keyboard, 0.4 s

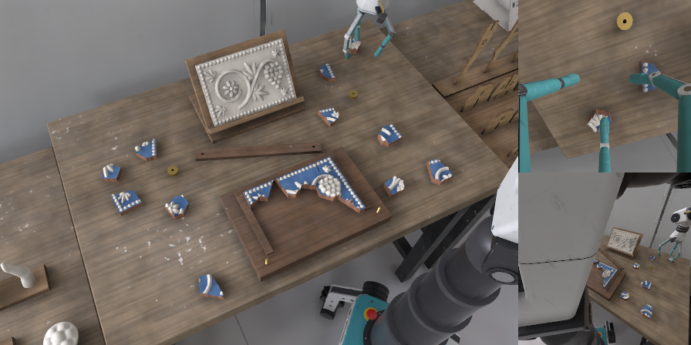R 305 907 1031, 0 100 -1, -92 0 40, 83, tips 0 -48 200, 42 24 200, -41 24 199. Base. Camera 997, 0 84 55, 100 0 0

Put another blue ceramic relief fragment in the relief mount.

> a4 f21 w73 e7
